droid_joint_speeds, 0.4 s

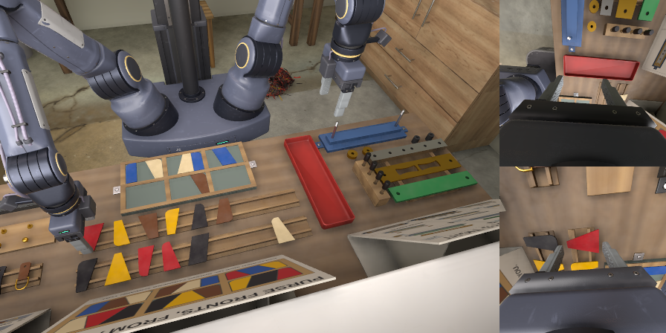R joints 12 25 2 105 -27 50 -82, 437 -301 31, 0 0 -100, -100 0 0, 75. L joints 13 -8 8 110 -19 77 -91, 321 310 202, 0 -1 -100, 100 0 0, 75. Torso joints 380. Camera 847 -46 674, -61 18 -77, 26 97 2

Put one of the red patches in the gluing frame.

[0.01, 0.07, -0.02, 0.02, -0.03, -0.09, 0.02, 0.32, 0.12, 0.09, -0.21, -0.37, 0.00, 0.16, -0.40, 0.32, 0.000]
